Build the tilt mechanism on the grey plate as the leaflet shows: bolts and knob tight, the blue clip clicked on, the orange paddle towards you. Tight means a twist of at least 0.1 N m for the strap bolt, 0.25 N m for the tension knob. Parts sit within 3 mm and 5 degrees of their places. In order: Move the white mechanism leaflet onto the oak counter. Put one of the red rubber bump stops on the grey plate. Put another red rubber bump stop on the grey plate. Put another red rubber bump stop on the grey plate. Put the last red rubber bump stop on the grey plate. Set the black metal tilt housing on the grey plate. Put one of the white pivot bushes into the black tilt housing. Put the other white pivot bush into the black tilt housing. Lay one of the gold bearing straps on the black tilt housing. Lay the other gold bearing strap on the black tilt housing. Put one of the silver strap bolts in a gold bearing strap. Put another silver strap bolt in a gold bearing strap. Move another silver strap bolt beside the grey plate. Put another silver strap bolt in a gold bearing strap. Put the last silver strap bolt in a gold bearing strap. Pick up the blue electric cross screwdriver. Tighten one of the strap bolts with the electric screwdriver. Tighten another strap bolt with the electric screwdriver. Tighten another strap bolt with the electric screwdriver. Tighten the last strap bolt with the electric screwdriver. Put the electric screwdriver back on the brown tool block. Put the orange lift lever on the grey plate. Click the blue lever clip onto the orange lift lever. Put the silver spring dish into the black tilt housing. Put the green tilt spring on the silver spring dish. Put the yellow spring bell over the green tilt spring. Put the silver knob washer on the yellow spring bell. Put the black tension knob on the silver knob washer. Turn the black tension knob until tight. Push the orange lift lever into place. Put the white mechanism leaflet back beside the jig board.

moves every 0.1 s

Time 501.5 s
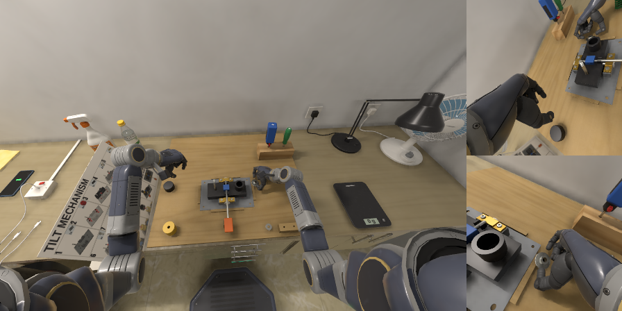C550 R529683360464593489480504598028t516517607i516576608m506544573r490540565l479539559e561632263 L445643350496600504441501419020t515478624i515429625m506457574r490460566l478461560e431629261 E496550

R500503499
R499506500i500501500
R499507500
R500507500
R500505499
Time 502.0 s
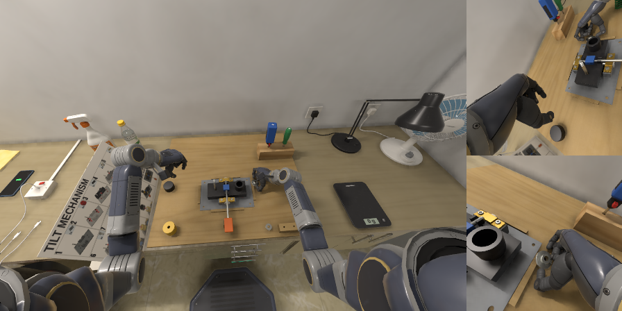C550 R528686361464593489480504598030t516516607i516578608m506544574r490540566l478539560e561632264 L445643350496600504441501419020t515478624i515429625m506457574r490460566l478461560e431629261 E496550

R500504499
hold
hold
hold
R500500499501500500500t501505499i501495500
R500500498502500501500
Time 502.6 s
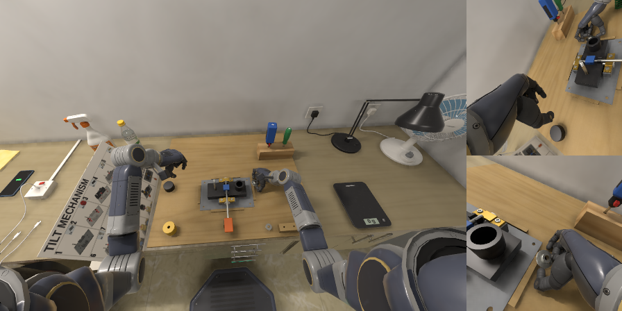C550 R528687360464593490480503598026t516518606i517575608m506544574r490540566l478539560e561632263 L445643350496600504441501419020t515478624i515429625m506457574r490460566l478461560e431629261 E496550

R501500498t501505500i501495500
Rt500503500i500495500
Ri500495500
Rt500498500i500499500
Rt500500499i500498499m500500498r500500499l500500499
Rt500502499m500500497r500500497l501500497
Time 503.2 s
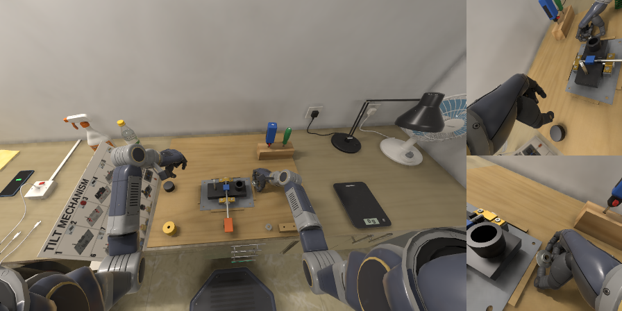C550 R528687360463592491480502598022t516520606i517570607m506544573r490540565l478539559e561632263 L445643350496600504441501419020t515478624i515429625m506457574r490460566l478461560e431629261 E496550

Rt500504499i500496499m500500497
Rt500504500m500500497r500500497l501501497
Rm500500497r500500497l501501497
Ri501496499m500500497
Rm500500497r500500497l500500498
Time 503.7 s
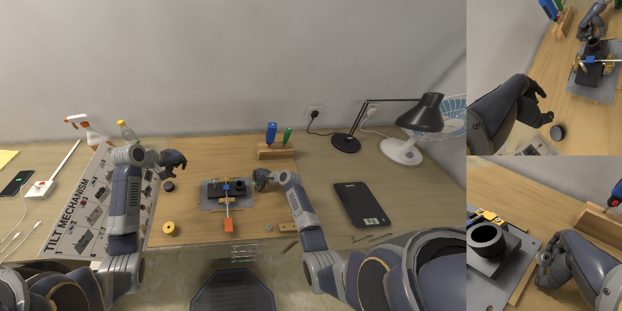C550 R529687360463592491480502598020t516522606i517570608m506544568r490540561l479540554e561632263 L445643350496600504441501419020t515478624i515429625m506457574r490460566l478461560e431629261 E496550

Rm500500497l500501498
hold
Rm500501498r500501499l500501499
hold
R499498499
R499495499r500501499
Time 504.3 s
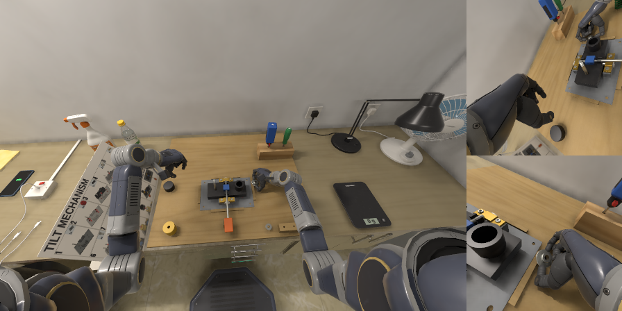C550 R528687360463592491480502598021t516522607i517570608m506545565r490541558l479541553e561632263 L445643350496600504441501419020t515478624i515429625m506457574r490460566l478461560e431629261 E496550

R500494499
R501493499
R500494499
R500494499
hold
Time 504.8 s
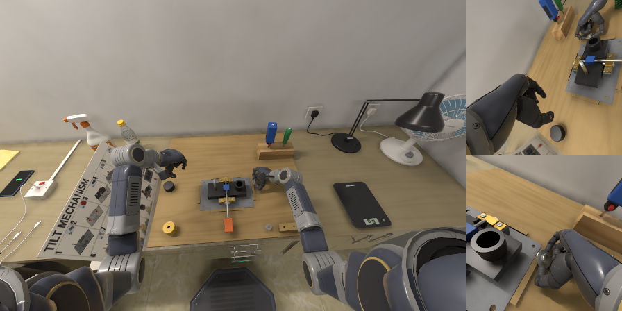C550 R528684360463593491480502598020t516522607i517570608m506545565r490542558l479541553e561632262 L445643350496600504441501419020t515478624i515429625m506457574r490460566l478461560e431629261 E496550

hold
R500499499
hold
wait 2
R500497499500499497500
R500495499500499495500
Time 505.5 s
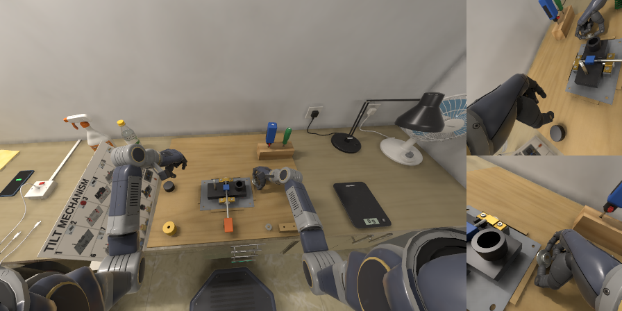C550 R528683360466593491480502598020t516522607i517570608m506545565r490542558l479541553e561632262 L445643350496600504441501419020t515478624i515429625m506457574r490460566l478461560e431629261 E496550

R499493499500498492500
R499492499500498490500
R498490499500498489500
R498490499499498489500
R499491499499498489500
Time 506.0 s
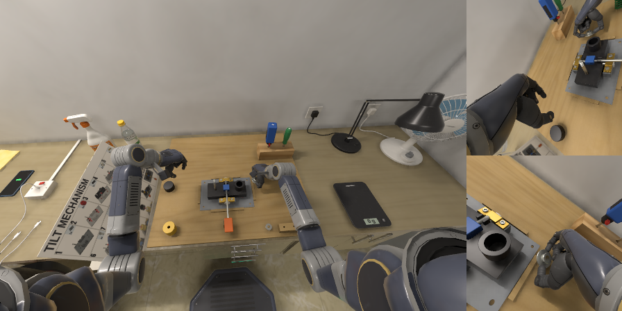C550 R528679360484598489477507597020t516522607i517570608m506545565r490542558l479541553e561632264 L445643350496600504441501419020t515478624i515429625m506457574r490460566l478461560e431629261 E496550

R499491499500497490500
R498490498500497490500
R496489497500496491500
R492485496500494494500
R488481495500492497500
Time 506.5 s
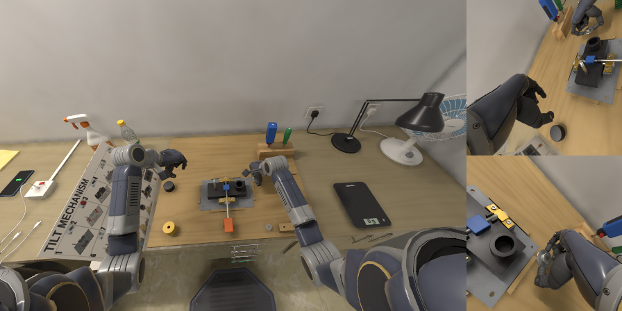C550 R526673359500599489470511595020t516522607i517570608m506545565r490542558l479541553e561631267 L445643350496600504441501419020t515478624i515429625m506457574r490460566l478461560e432629261 E496550

R486478494500490499500
R485478494499490500500
R485478495499490500500
R484478494500490501500t501503498r500501499
R481481494500493501500
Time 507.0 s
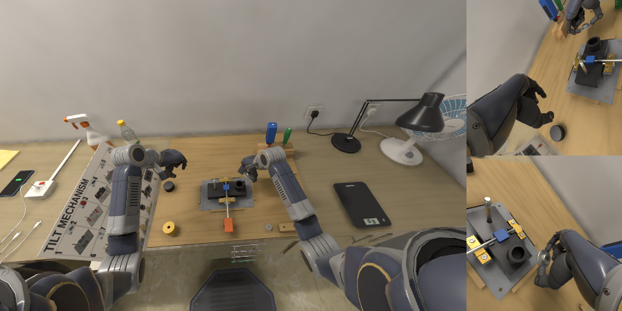C550 R518661356502599489454511588020t517523607i517570608m506545565r490542557l479541552e561630272 L445643350496600504441501419020t515478624i515429625m506457574r490460566l478461560e432629261 E496550

R477485494500495500500t501504498i500495499
R473489495
R471491496
R470492496
R470491495
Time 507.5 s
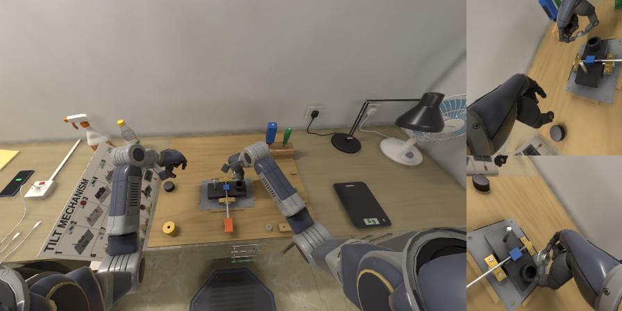C550 R503656354503599489451511586020t518523606i517570608m506545565r490543557l479541552e558628278 L445643350496600504441501419020t515478624i515429625m506457574r490460566l478461560e432629261 E496550

R470492494e494494514
R471492495
R474495496
R477498497
R480501497
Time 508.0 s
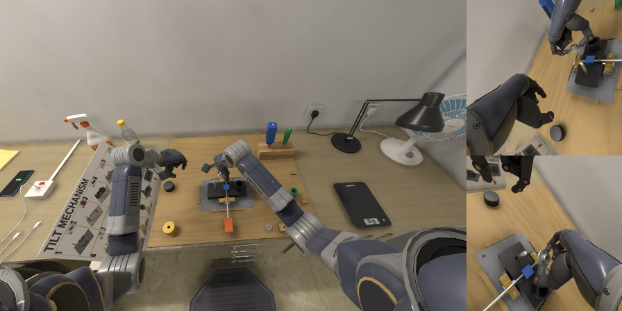C550 R488653352503599488451512586020t518523606i517570608m506545565r490543557l479541552e554624284 L445643350496600504441501419020t515478624i515429625m506457574r490460566l478461560e432629261 E496550

R483503497
R487503498
R491502499t499504499
R496501499
hold
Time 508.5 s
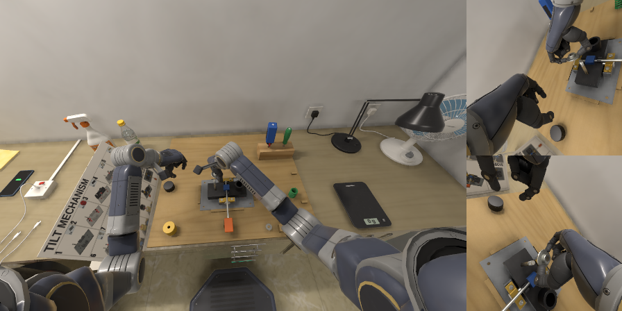C550 R483655352503599488451512586020t517523607i517570608m506545565r490543557l479541552e551623286 L445643350496600504441501419020t515478624i515429625m506457574r490460566l478461560e432629261 E496550

hold
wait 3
R502499499
hold
hold
hold
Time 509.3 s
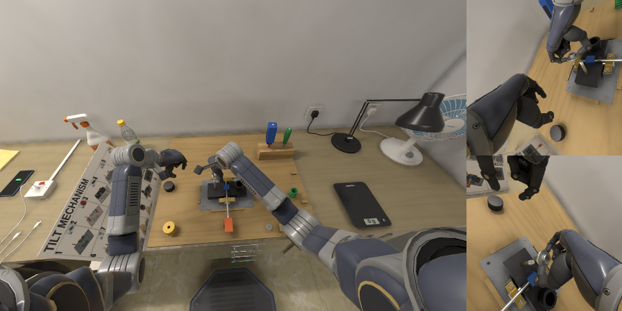C550 R483655352503599489451511586020t517523607i517570608m506545565r490543557l479541552e551624286 L445643350496600504441501419020t515478624i515429625m506457574r490460566l478461560e432629261 E496550

R499500496502500497500
R498500494503500494500
R497500492503500492500
R498499492504500492500
R498500492504500492500
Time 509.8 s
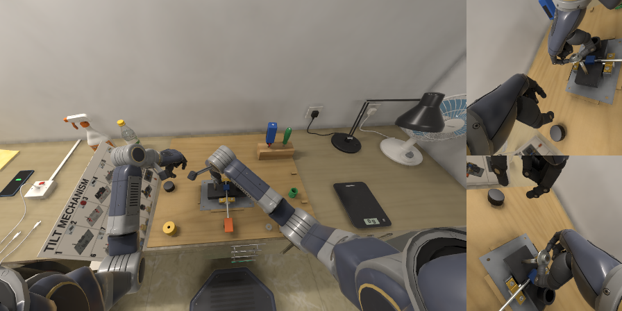C550 R482655349513599494452512587020t517523607i517570608m506545565r490543557l479541552e549623286 L445643350496600504441501419020t515478624i515429625m506457574r490460566l478461560e432629261 E496550

R498501492503500492500
R498501492503501492500
R498500493504500493500t499504498
R499499496502500496500
R500499498501500498500
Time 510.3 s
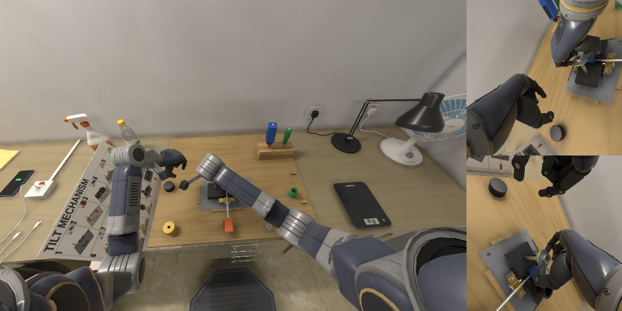C550 R482655346526597499454513588020t517523607i517570608m506545565r490543557l479541552e547623287 L445643350496600504441501419020t515478624i515429625m506457574r490460566l478461560e432629261 E496550

hold
R501499499500500500500
hold
R501500499
R501501499
R501503499
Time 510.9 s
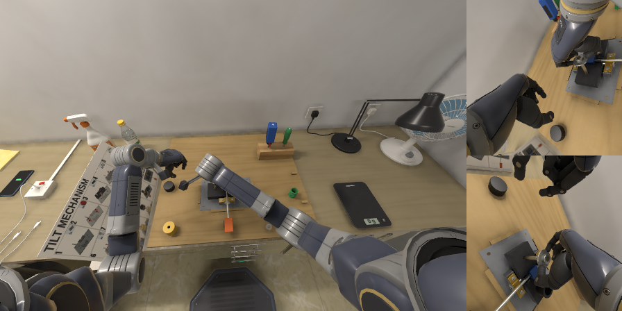C550 R482656346526596499454513588020t517523607i517570608m506545565r490543557l479541552e547623287 L445643350496600504441501419020t515478624i515429625m506457574r490460566l478461560e432629261 E496550

R501503499
R501504499
R501504499
R501504499
R500503499
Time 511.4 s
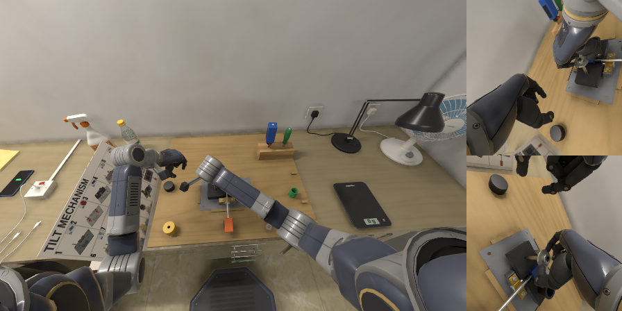C550 R482658346526596499454513588020t517523607i517570608m506545565r490543557l479541552e547623286 L445643350496600504441501419020t515478624i515429625m506457574r490460566l478461560e432629261 E496550

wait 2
R501499499
hold
R501500499500500501500
R501501499499500503500
R501502499498500504500
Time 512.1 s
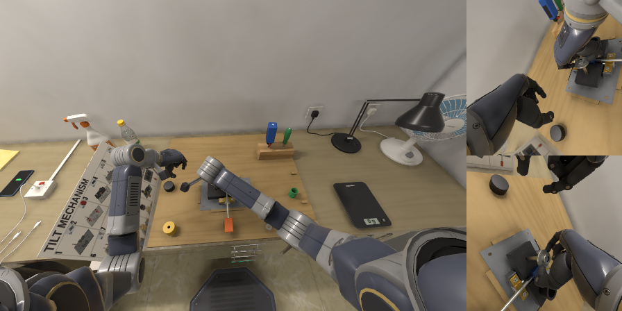C550 R482659346525597498454513588020t517523607i517570608m506545565r490543557l479541552e547623285 L445643350496600504441501419020t515478624i515429625m506457574r490460566l478461560e432629261 E496550

R502502500498500505500
R502502500497500507500
R501502499497500507500
R501502499497500507500
R501501499497500507500
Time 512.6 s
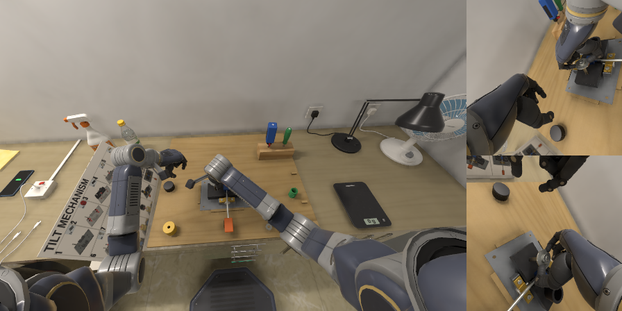C550 R481661346513599493453513587020t517523607i517570608m506545565r490543557l479541552e549625283 L445643350496600504441501419020t515478624i515429625m506457574r490460566l478461560e432629261 E496550

R501500500497500507500
R501501500497500507500
R501501499497499507500
R502501499497499507500
R502501499497500507500
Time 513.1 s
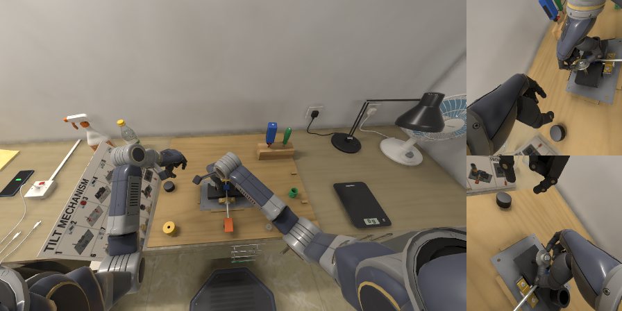C550 R481661346500599487450511586020t516523607i517570608m506545565r490543557l479541552e552626280 L445643350496600504441501419020t515478624i515429625m506457574r490460566l478461560e432629261 E496550

R501502499497500507500
R501502499497500507500
R501502499497500507500
R501502500497500507500
R501502499497500507500
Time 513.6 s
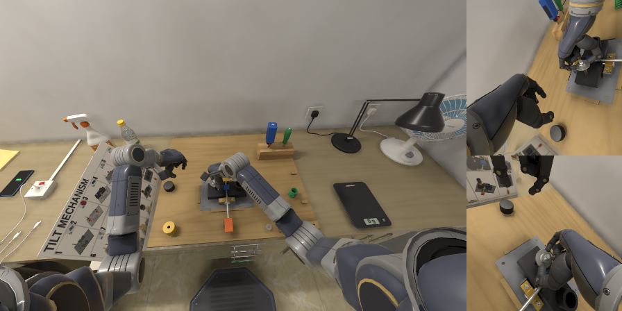C550 R481663346488597481449510585020t516523607i517570608m506545565r490543557l479541552e553628278 L445643350496600504441501419020t515478624i515429625m506457574r490460566l478461560e432629261 E496550

R501502499497500507500
R501503499497500506500
R501505499498500505500
R501509499499500503500
R501513499
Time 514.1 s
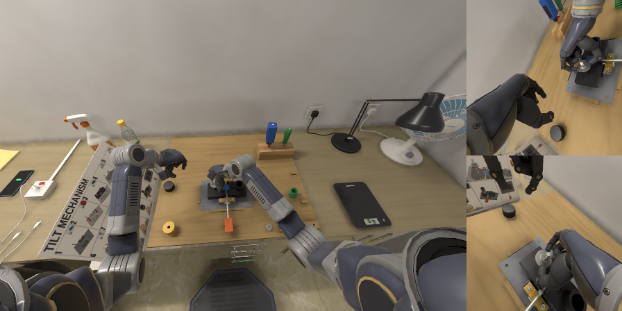C550 R481665346478595477448509585020t516523607i517570608m506545565r490543557l479541552e554629276 L445643350496600504441501419020t515478624i515429625m506457574r490460566l478461560e432629261 E496550

R501515499
R500516499
R500515499
R501512499
R501509499
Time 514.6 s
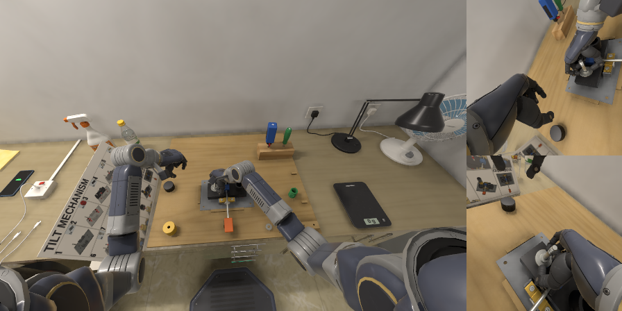C550 R481674346478595477448509585020t516523607i517570608m506545565r490543557l479541552e554629274 L445643350496600504441501419020t515478624i515429625m506457574r490460566l478461560e432629261 E496550

R500507499
hold
hold
R501499499
hold
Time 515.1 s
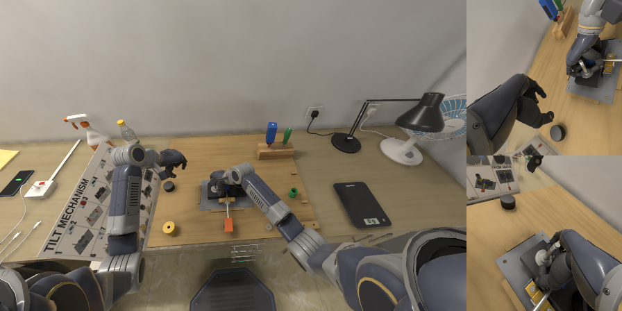C550 R481676346478595477448509585020t516523607i517570608m506545565r490543557l479541552e554629274 L445643350496600504441501419020t515478624i515429625m506457574r490460566l478461560e432629261 E496550

Rt500503498i501496499
Rt500501500i500499500
Rt500499500i500501500
Rt500497500i500502500
Rt500496500i500503499
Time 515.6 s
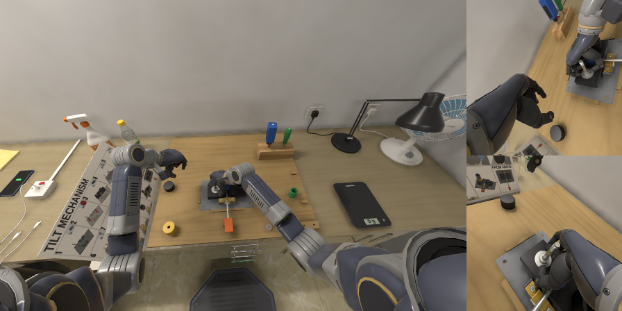C550 R481676346478595477448509585022t516521607i517571608m506545565r490543557l479541552e554629274 L445643350496600504441501419020t515478624i515429625m506457574r490460566l478461560e432629261 E496550

Rt499494500i499506499m500500501r500499501l500500501
Rm500499505r500498503l500500503
Rt500498500m500499507r500497504l500499503
Rm500499507r500499506l500500503
Rl500500502
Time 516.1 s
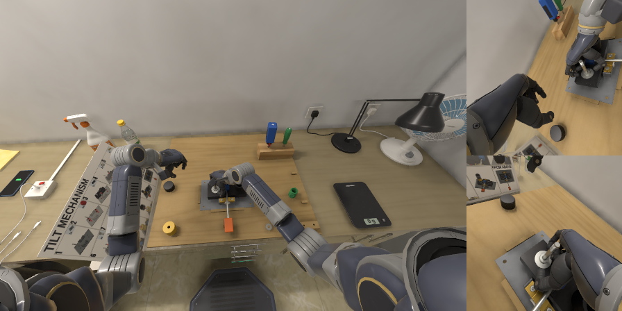C550 R481676346478595477448509585029t516516607i516577607m506544572r490540563l478541556e554629274 L445643350496600504441501419020t515478624i515429625m506457574r490460566l478461560e432629261 E496550

R500498500m500500502r500501503l500500502
R501494500m500500501r500500502
R502490500m500500501l500500501
R504483502l500500501
R507477503l501499502
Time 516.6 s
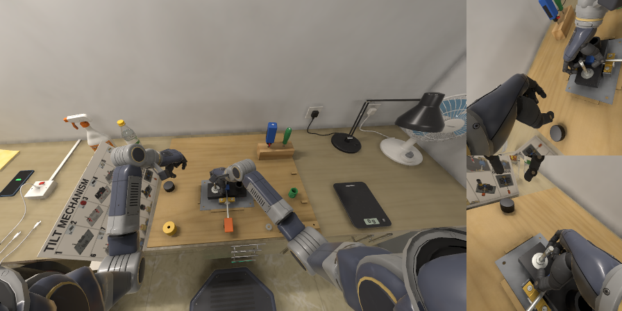C550 R482670347478595477448508585029t516517607i516577607m506543574r490540565l478540558e554629275 L445643350496600504441501419020t515478624i515429625m506457574r490460566l478461560e432629261 E496550

R516479503500499500500r500500501e508498503
R527484501501498500500
R539489499501496500500
R547494497501495501500
R551496497501495501500
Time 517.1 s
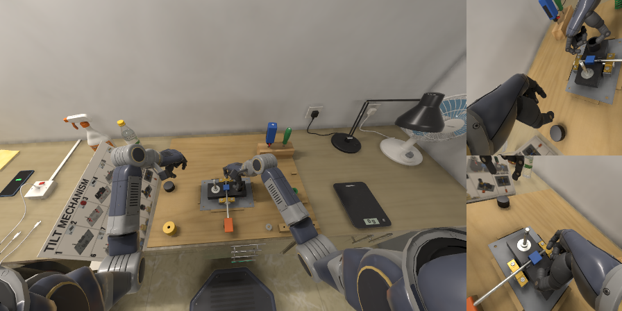C550 R501664347479595478443506582029t516517607i516577607m506544574r491540566l479539560e559630270 L445643350496600504441501419020t515478624i515429625m506457574r490460566l478461560e432629261 E496550

R552496497501495500500
R552496498501495500500
R551496497501495500500
R551496497501495500500
R552496497501495500500
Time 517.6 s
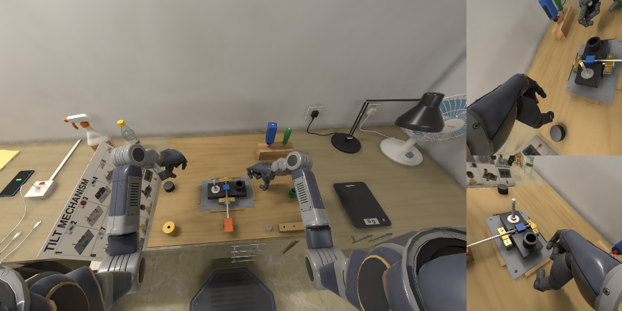C550 R529662346480596479436503577029t516517607i516577607m506544574r491540566l479539560e563631265 L445643350496600504441501419020t515478624i515429625m506457574r490460566l478461560e431629261 E496550

R552496498501495500500
R551496497501495499500
R551496497501495499500
R551496497501495500500
R550497497501495500500
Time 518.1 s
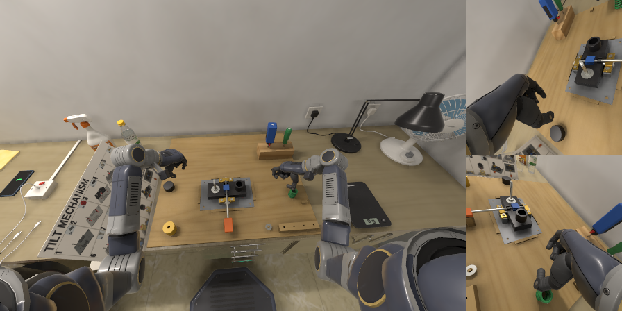C550 R557660345482596480429501571029t516517607i516577607m506544574r491540566l479539560e569630267 L445643350496600504441501419020t515478624i515429625m506457574r490460566l478461560e431629261 E496550

R549500497501495500500e521492510
R541509497501495500500e519492507
R532518497501496500500
R519519498501497500500
R508515498
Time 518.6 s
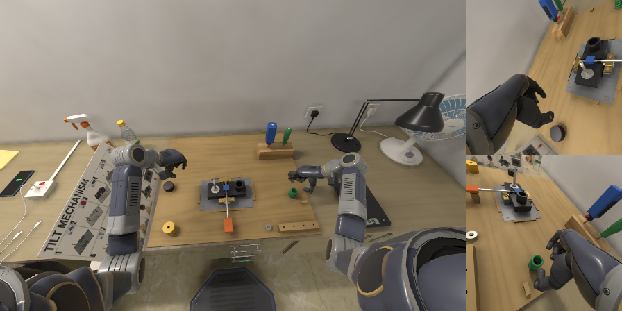C550 R574667344482596480424499565029t516517607i516577607m506544574r491540566l479539560e576627270 L445643350496600504441501419020t515478624i515429625m506457574r490460566l478461560e431629261 E496550

R501507499
hold
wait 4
R499500499
hold
R499499499
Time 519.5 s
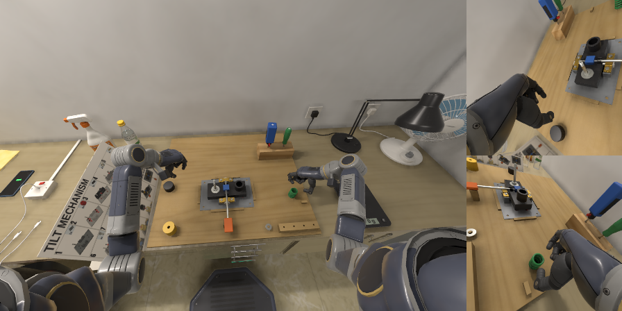C550 R574668344483596480424500565029t516517607i516577607m506544574r491540566l479539560e576627270 L445643350496600504441501419020t515478624i515429625m506457574r490460566l478461560e431629261 E496550

R499499499
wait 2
Rt501498504i499503506
Rt502491512i498512514
Rt501482516i499522516
Rt497477512i501523509
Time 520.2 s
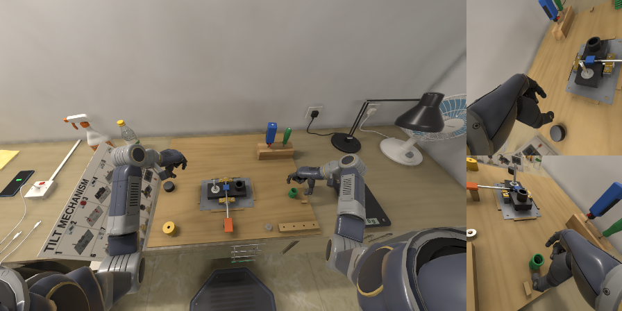C550 R574668344483596480424500565052t518503622i514596624m506544574r491540566l479539560e576627270 L445643350496600504441501419020t515478624i515429625m506457574r490460566l478461560e431629261 E496550

Rt499482504
Rt499489499i501505499
Rt500495499
hold
hold
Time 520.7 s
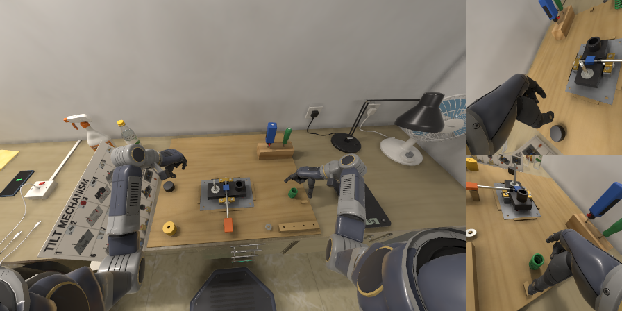C550 R574668344483596480424500565072t515487623i515605623m506544574r491540566l479539560e576627270 L445643350496600504441501419020t515478624i515429625m506457574r490460566l478461560e431629261 E496550

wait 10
R499500499t500501500i500498501
R496507500t500509501i500484502
R494513500t500511501i500482502
R495515499500500499500t500515501
R497513498t499513501i499489500
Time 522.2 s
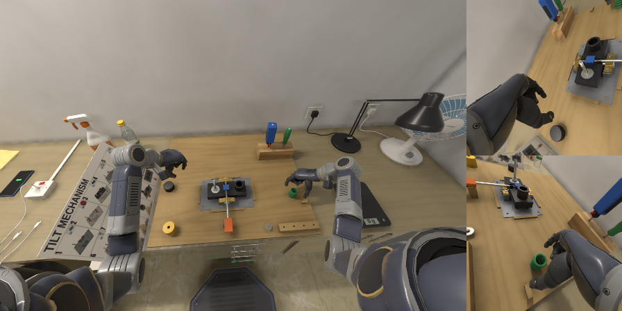C550 R572673345483597480424500565052t516499624i515588626m506544574r491540566l479539560e575627270 L445643350496600504441501419020t515478624i515429625m506457574r490460566l478461560e431629261 E496550

R498508498t499513500i499495500
Rt500510500i500496500
Rt500503500i500496500
Rt500503500
Ri500497500r500500499
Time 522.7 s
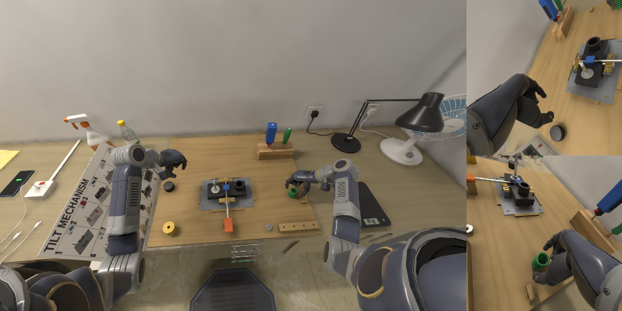C550 R572675344484597480424501565034t515513625i515580626m506544574r491540566l479539560e575627269 L445643350496600504441501419020t515478624i515429625m506457574r490460566l478461560e431629261 E496550

Rt500501500i500497500r499500500
Rt500504500i500495500
Ri500494500
Rt500504500i500494500
Rt500504500i500494500
Rt500505500i500494500
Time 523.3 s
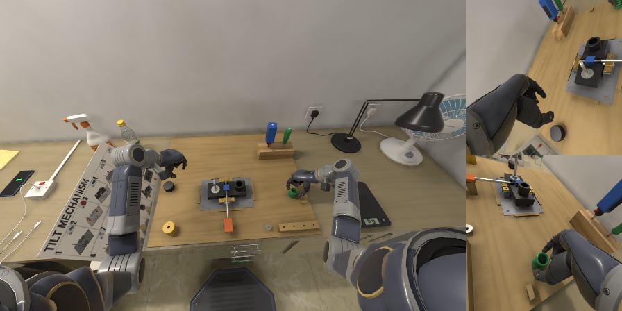C550 R572675344484597480424500565025t515518625i515572626m506543574r490540566l479539560e575627269 L445643350496600504441501419020t515478624i515429625m506457574r490460566l478461560e431629261 E496550

Rt500505500i500493500
Rt500505500i500493500
Rt500505500i500498500
Rt500502500
Rt501505499i501493498r500500499
Rt501508498i502488497m500500497r500500497l500500498
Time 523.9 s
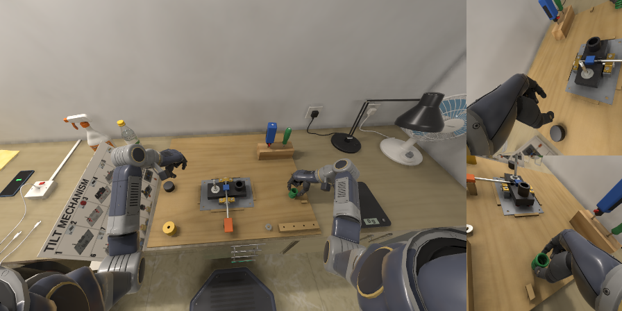C550 R572675344484597480424500565017t515523625i515566626m506544574r490540566l479539560e575627269 L445643350496600504441501419020t515478624i515429625m506457574r490460566l478461560e431629261 E496550

Rt501512497i502485496
R500499499m500500497r500500497l501500497
Rt500513497m500500497r500500497
Rm500500497l501501498
Rm500500497r500500497l500500498
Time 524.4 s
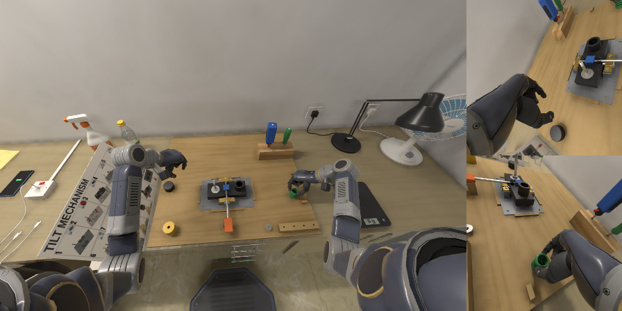C550 R572675344484597480424500565016t515523624i515564626m506544569r490540561l479540556e575627269 L445643350496600504441501419020t515478624i515429625m506457574r490460566l478461560e431629261 E496550

hold
Rt502512497m500500497r500501497l500500498
R499498499
R497494499m500500497r500501498l500501498
R493490499
R481484500t500513498m500501498r500501498l500501498
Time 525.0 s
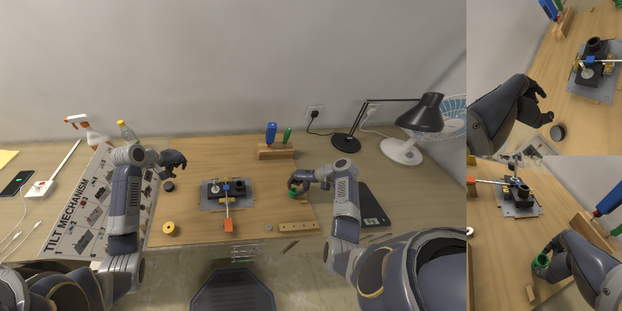C550 R570673344484597480424500565016t516523624i515564626m506544565r490541558l478541553e574628269 L445643350496600504441501419020t515478624i515429625m506457574r490460566l478461560e431629261 E496550

R468479500
R458478500
R453478500m500500499r500502499l500501499
R452478500
R452478500
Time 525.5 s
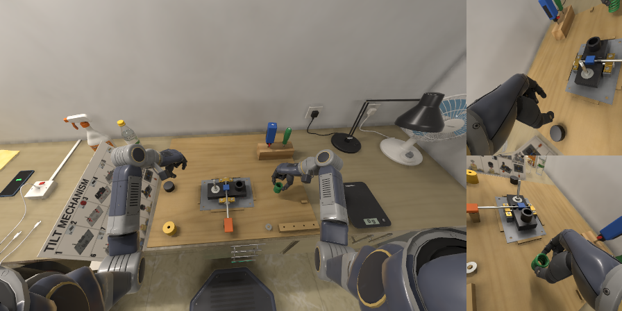C550 R549662345484597480424501565017t515523625i515564626m506545563r490543556l478542551e568630267 L445644350496600504441501419020t515478624i515429625m506457574r490460566l478461560e431629261 E496550

R452478500
R453478500
R453478500
R453478501
R453479500
